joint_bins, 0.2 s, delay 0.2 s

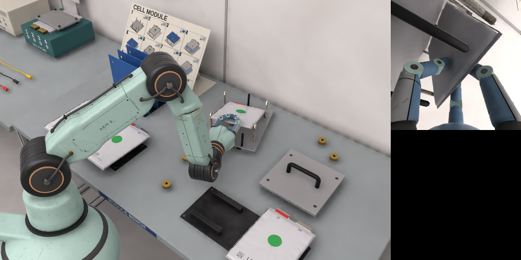R joints 60 52 114 -44 -90 12, 405 -444 92, 97 -26 2, -2 0 100, 4, tips 0 -19 145, 5 3 146, -5 3 146. Torso joints 255. Base. Camera -670 -507 991, 74 13 -66, 16 -99 -2

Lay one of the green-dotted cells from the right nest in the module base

128 120 130 122 155 132 38 128 128 128 128 128 128 128 128 128 128 128 128 128
